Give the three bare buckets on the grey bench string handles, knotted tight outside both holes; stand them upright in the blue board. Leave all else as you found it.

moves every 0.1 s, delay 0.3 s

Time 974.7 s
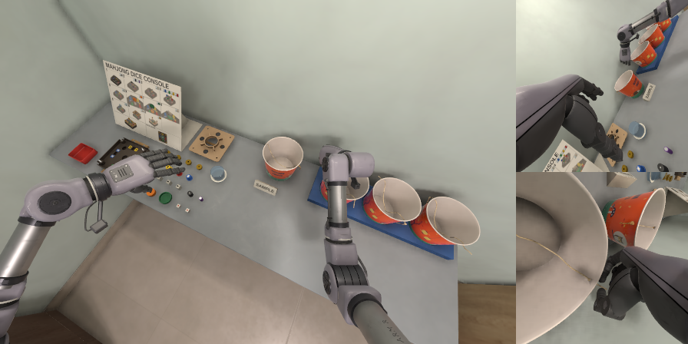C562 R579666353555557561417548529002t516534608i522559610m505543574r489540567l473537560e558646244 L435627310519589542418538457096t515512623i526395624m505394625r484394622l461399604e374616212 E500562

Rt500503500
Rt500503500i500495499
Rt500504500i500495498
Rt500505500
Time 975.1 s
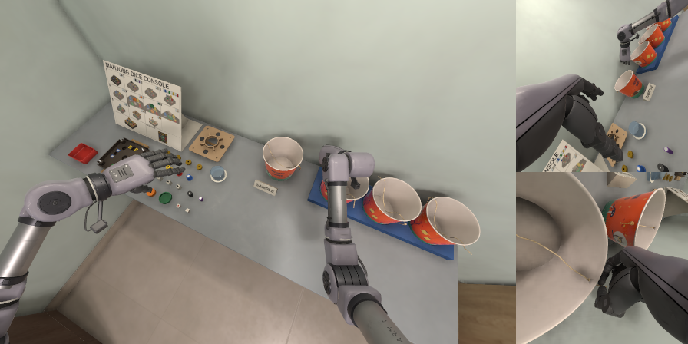C562 R579666353555557561417548529000t516539609i521552610m505543574r489540567l473537560e558646244 L435627310519589542418538457096t515512623i526395624m505394625r484394622l461399604e374616212 E500562

Rt500505499i500496498
Rt500506499
Rt500503498i500498498
Rt501505497i500495497m500500498r500500498l500501498
Rt501506496i499494496m500500497r500500497l500500497
Rm500500497
Rm500500497r500500497l500500498
Rm500500497r500500497l500500498
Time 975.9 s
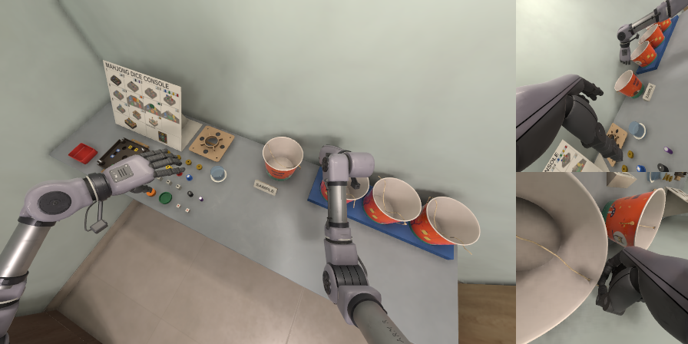C562 R579666353555557561417548529000t515542609i521550610m505543573r489540566l473538558e558646244 L435627310519589542418538457096t515512623i526395624m505394625r484394622l461399604e374616212 E500562

Rm500500497l500500498
Rm500500497r500500497l500500498
Rm500500497l500501498
Rm500500497r500501497
Rl500501499
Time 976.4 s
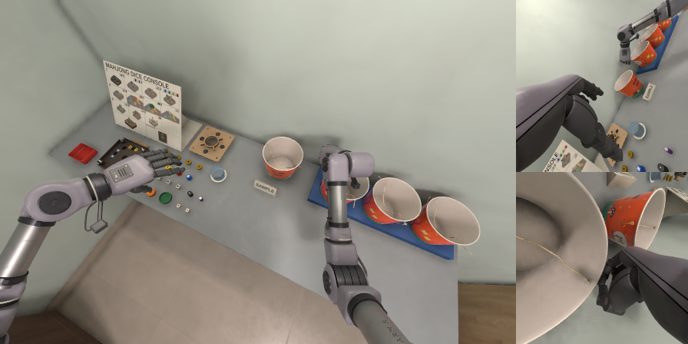C562 R579666353555557561417548529000t514542609i521550610m505544568r489540560l473538554e558646244 L435627310519589542418538457096t515512623i526395624m505394625r484394622l461399604e374616212 E500562

R499500500m500501498l500501499
R498500501r500501499
R497499501l500501499
R496498502
R496498502
R496498502
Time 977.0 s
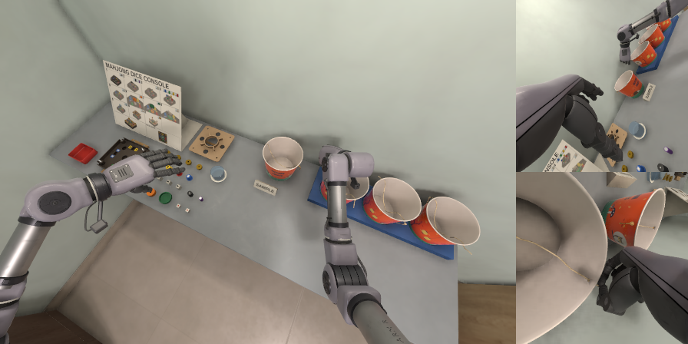C562 R579666354555557561417548529000t514542609i521550610m505544565r488541558l473539553e558646244 L435627310519589542418538457096t515512623i526395624m505394625r484394622l461399604e374616212 E500562

R497499502
R498499501
hold
hold
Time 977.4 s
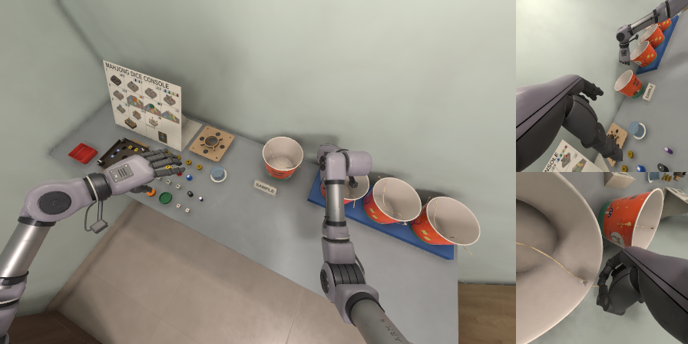C562 R577666354555557561417548529000t514542609i521550610m505545564r488542557l472540552e556645245 L435627310519589542418538457096t515512623i526395624m505394625r484394622l461399604e374616212 E500562

hold
R499501500501500500500
hold
R498501500t502502498i500498498m500499502r500500502l500499502
R498500501t501495499i500505499m500500506r500499505l500499504
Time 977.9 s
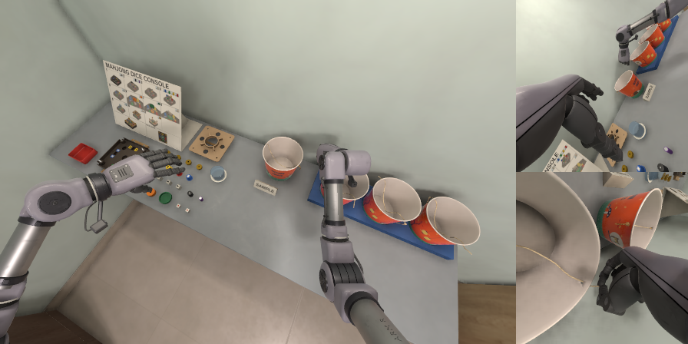C562 R577665355555557561417548529000t514542609i521550610m505545564r488542557l472540552e556645245 L435627310519589542418538457096t515512623i526395624m505394625r484394622l461399604e374616212 E500562

Rt501491500i501510500m500501507r500500507l500499505
Rt501491500i501511500m500500506r500499506l500499505
Ri501507501m500499505r500499504l500499504
Ri500502500
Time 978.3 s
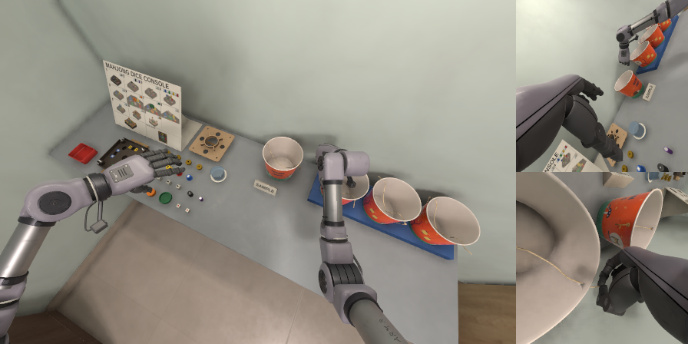C562 R576666355555556562417548530000t515540608i521552609m505544568r488541561l473539555e555645245 L435627310519589542418538457096t515512623i526395624m505394625r484394622l461399604e374616212 E500562

hold
R499500500
R498499498
R497497496
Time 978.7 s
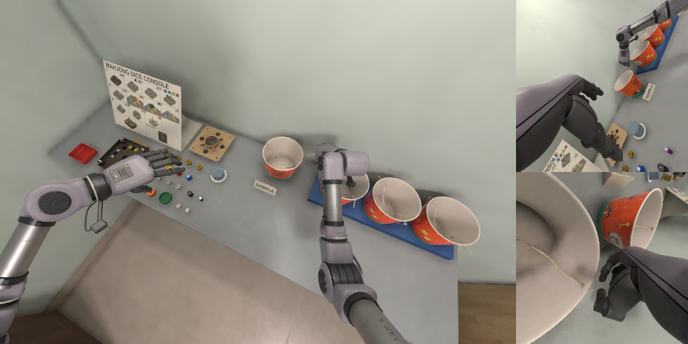C562 R576666355555556562417548530004t516533608i522561609m505543574r489540566l473538559e555645245 L435627310519589542418538457096t515512623i526395624m505394625r484394622l461399604e374616212 E500562

R494493493
R491488490
R487482486
R484475483
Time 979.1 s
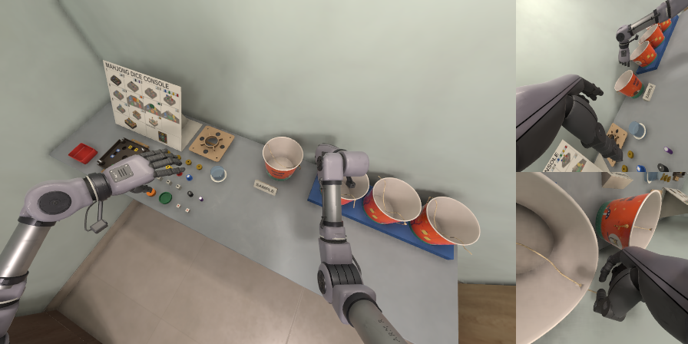C562 R575665354555556562417548530004t516532608i522560609m505543574r489540566l473538560e554646244 L435627310519589542418538457096t515512623i526395624m505394625r484394622l461399604e374616212 E500562

R483469481
R484468481
R487474485
R491483491
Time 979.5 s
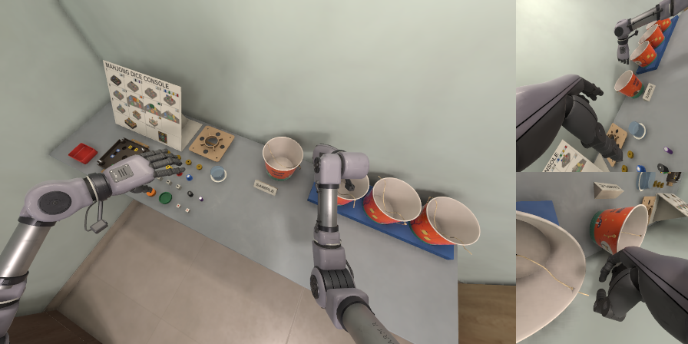C562 R569656347555556562417548530004t516532608i522560609m505543574r489540566l473538560e546646242 L435627310519589542418538457096t515512623i526395624m505394625r484394622l461399604e374616212 E500562

R496492496
hold
hold
hold
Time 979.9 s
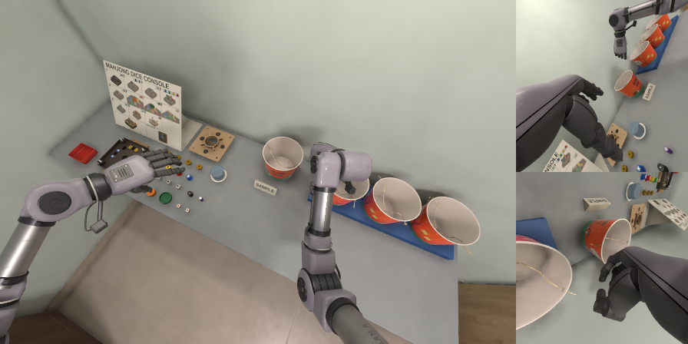C562 R564646342555556562417548530004t516532608i522560609m505543574r489540566l473538560e540645242 L435627310519589542418538457096t515512623i526395624m505394625r484394622l461399604e374616212 E500562

R502499499501499500500t500497500i500503500
R504497496502498500500t500493500i501507500
R508495491504497501500t500490500i501510500
R511494488506495501500t500490501i501511500
R513493486508493502500t500489500i501511500
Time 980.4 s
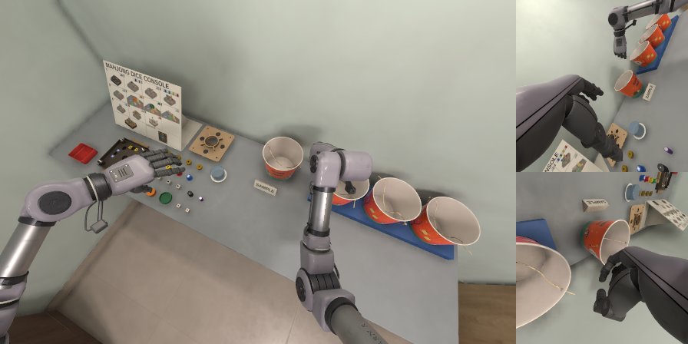C562 R564646341555556562417548530005t516532608i522561609m505543574r489540566l473538560e540645241 L435627310519589542418538457096t515512623i526395624m505394625r484394622l461399604e374616212 E500562

R514492485508493502500t500489505i501511505
R515492485508493502500t500488509i501510509
R514492485508493502500t500488513i501511513
R514492485509493502500t499489512i500507511
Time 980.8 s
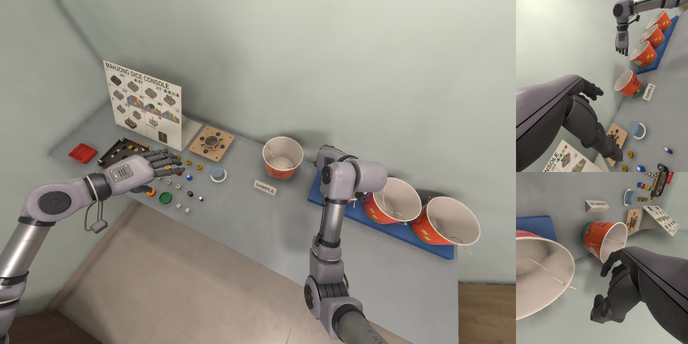C562 R568643337549551570414544528023t516520609i523573609m505543574r489540566l473538560e547649236 L435627310519589542418538457096t515512623i526395624m505394625r484394622l461399604e374616212 E500562

R514492485509493502500t500491507i501508507
R514492486508493502500t500491503i501510503
R514492486508493501500t500489500i501509501
R514492486508493501500t500489499i501509500
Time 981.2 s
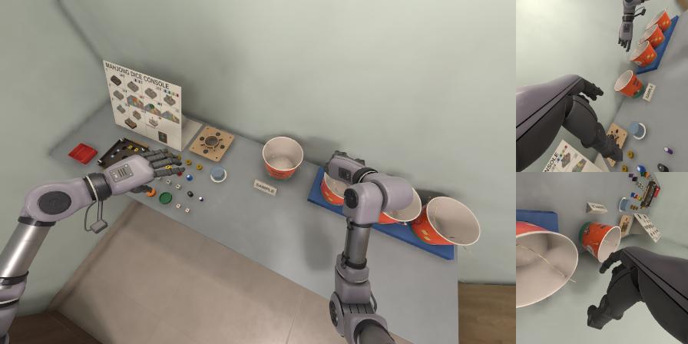C562 R575639330539542582410537523047t515504623i524588624m505543574r489540566l473538560e570653222 L435627310519589542418538457096t515512623i526395624m505394625r484394622l461399604e374616212 E500562

R514492485508493502500t500491498i501508499
R514492485508493502500
R514492486509493502500
R514493486509493502500
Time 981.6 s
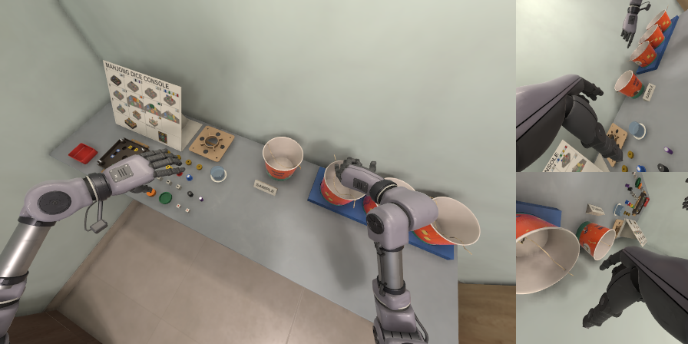C562 R579636325531534589408534519064t515492624i525599626m505543574r489540566l473538560e589650211 L435627310519589542418538457096t515512623i526395624m505394625r484394622l461399604e374616212 E500562

R513493487508494502500
R509494491506495501500
R504496495504496500500
R501498498502498500500
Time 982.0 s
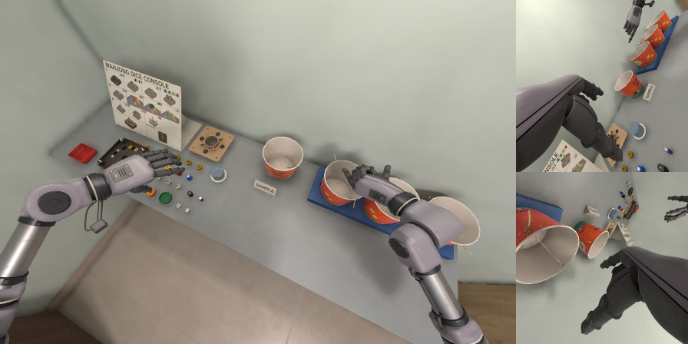C562 R585632319521524595405529514071t515488623i526603625m505543574r489540566l473538560e618632196 L435627310520589542418538457096t515512623i526395624m505394625r484394622l461399604e374616212 E500562

hold
hold
hold
hold
